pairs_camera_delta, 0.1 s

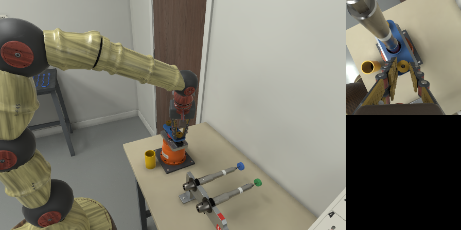R 29 74 842, -4 63 77, 100 1 4, 26. Camera 1506, 2 -86 -51

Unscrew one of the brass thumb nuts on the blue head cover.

position x=+3 y=+0 z=+0 rotation rx=+0.3 ry=-20.9 rz=-12.9 grip=-10
